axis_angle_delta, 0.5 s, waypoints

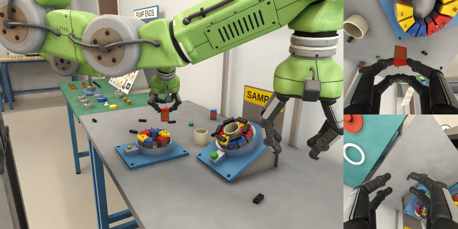R 389 -461 1082, 10 9 -99, -64 77 0, 40, tips 18 -28 146, 18 28 147, -18 28 146, -18 -28 147. L 412 67 1015, 22 53 -82, -93 38 -1, 21, tips 19 18 145, 18 -20 146, -18 -5 141, -18 5 141. Base. Camera 13 -710 1263, 46 83 -31, 87 -49 -1

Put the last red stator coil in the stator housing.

right position: 0.1 0.0 0.0; gripper: 4.0; thumb: 0.0 0.0 0.0; index: 0.0 0.0 0.0; middle: 0.0 0.0 0.0; ring: 0.0 0.0 0.0
left position: -3.9 -8.2 -0.1; rotation: 0.01 0.01 -1.00 23.4; gripper: 0.6; thumb: -0.1 -2.1 -0.9; index: 0.0 3.2 -1.5; middle: 0.0 1.4 -0.8; ring: 0.0 -1.4 -0.8
